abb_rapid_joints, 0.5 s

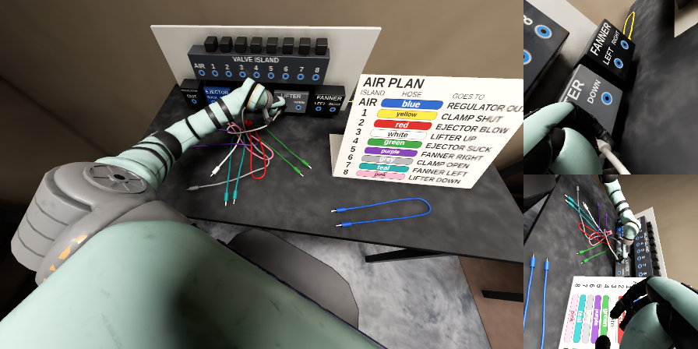R joints 19 144 -15 131 -12 36 78, 363 -271 292, 33 -9 -94, 25 97 0, 13, tips 14 22 90, 14 58 91, 5 36 62. L joints 35 46 -26 93 -159 66 173, 589 268 44, 19 7 -98, -92 36 -15, 0, tips 15 -31 90, 15 -48 92, 5 -37 63. Torso joints 275. Base. Head 30 56. Camera 100 35 535, 41 28 -87, 50 -87 -5
T_ROB_R: MoveAbsJ [18.6,143.8,-15.5,131.2,-11.7,35.6,78.2], vmax, fine, tool0;
T_ROB_R: g_MoveTo 13.0;
T_ROB_R: Set_thumb [13.8,21.5,90.2];
T_ROB_R: Set_index [14.1,57.8,91.4];
T_ROB_R: Set_middle [5.1,36.5,62.4];
T_ROB_L: MoveAbsJ [35.4,45.8,-25.5,93.0,-159.4,66.0,172.9], vmax, fine, tool0;
T_ROB_L: g_MoveTo 0.0;
T_ROB_L: Set_thumb [14.6,-30.9,90.1];
T_ROB_L: Set_index [15.4,-47.6,91.5];
T_ROB_L: Set_middle [4.9,-36.7,62.6];
Set_torso [274.7];
Set_base [0.0,0.0,0.0];
Set_head [29.9,56.0];

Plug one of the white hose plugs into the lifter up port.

T_ROB_R: MoveAbsJ [18.4,143.7,-15.4,131.2,-11.7,35.5,78.3], vmax, fine, tool0;
T_ROB_R: g_MoveTo 12.8;
T_ROB_R: Set_thumb [14.1,22.0,89.7];
T_ROB_R: Set_index [13.7,57.7,91.5];
T_ROB_R: Set_middle [5.5,36.4,62.0];
T_ROB_L: MoveAbsJ [32.9,43.5,-20.1,92.6,-157.4,65.8,169.1], vmax, fine, tool0;
T_ROB_L: Set_thumb [15.2,-31.6,89.7];
T_ROB_L: Set_index [15.3,-46.7,90.0];
T_ROB_L: Set_middle [5.7,-36.5,63.7];
